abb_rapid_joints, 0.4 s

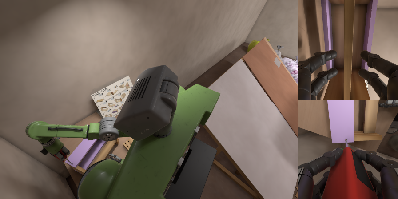R joints -43 50 34 23 55 -137 -95, 513 221 334, -5 3 -100, -98 -18 4, 17, tips 22 -15 145, 18 18 146, -18 15 145, -18 -17 145. L joints -78 -23 33 41 -56 -108 -16, 372 41 85, 98 19 0, 0 0 100, 40, tips 19 28 147, 18 -28 146, -18 -28 147, -18 28 147. Torso joints 836. Base. Camera -54 210 1158, 36 -57 -74, -82 -56 3
T_ROB_R: MoveAbsJ [-42.7,49.8,34.0,23.3,55.4,-137.3,-94.8], vmax, fine, tool0;
T_ROB_R: g_MoveTo 17.4;
T_ROB_R: Set_thumb [22.5,-15.3,144.5];
T_ROB_R: Set_index [18.4,18.2,145.8];
T_ROB_R: Set_middle [-18.4,14.6,144.9];
T_ROB_R: Set_ring [-18.4,-16.8,145.5];
T_ROB_L: MoveAbsJ [-78.0,-23.3,32.6,41.1,-56.3,-108.1,-15.9], vmax, fine, tool0;
T_ROB_L: g_MoveTo 39.8;
T_ROB_L: Set_thumb [18.7,28.2,146.5];
T_ROB_L: Set_index [18.4,-27.6,146.4];
T_ROB_L: Set_middle [-18.4,-27.6,146.8];
T_ROB_L: Set_ring [-18.4,27.7,146.6];
Set_torso [836.2];
Set_base [0.0,0.0,0.0];

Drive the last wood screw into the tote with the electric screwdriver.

T_ROB_R: MoveAbsJ [-43.0,48.9,34.8,23.5,55.2,-137.8,-94.4], vmax, fine, tool0;
T_ROB_R: g_MoveTo 2.3;
T_ROB_R: Set_thumb [18.3,16.6,125.5];
T_ROB_R: Set_index [18.4,-31.7,109.8];
T_ROB_R: Set_middle [-18.4,-31.3,108.9];
T_ROB_R: Set_ring [-18.4,30.3,110.4];
T_ROB_L: MoveAbsJ [-78.0,-23.3,32.6,41.1,-56.3,-108.2,-15.9], vmax, fine, tool0;
T_ROB_L: g_MoveTo 40.6;
T_ROB_L: Set_thumb [18.7,28.2,146.6];
T_ROB_L: Set_index [18.4,-27.9,146.5];
T_ROB_L: Set_middle [-18.4,-27.9,146.8];
T_ROB_L: Set_ring [-18.4,28.0,146.7];
Set_base [0.0,-0.1,0.0];
